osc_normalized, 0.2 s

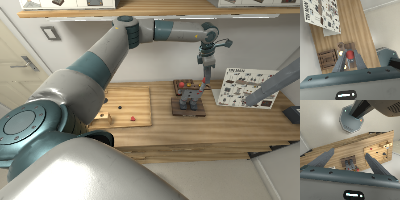R 410 -108 1360, -4 19 -98, -26 95 19, 128. L 734 90 1126, 16 -29 -94, -86 -50 1, 34. Base. Head 36 51. Camera 118 45 1582, 50 37 -78, 59 -81 0

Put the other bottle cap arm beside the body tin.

[0.000, -0.003, 0.000, 0.000, 0.000, 0.000, -1.00, 0.204, -0.079, 0.036, 0.002, 0.006, 0.182, 0.62, 0.000, 0.000, 0.000, 0.000, 0.000]
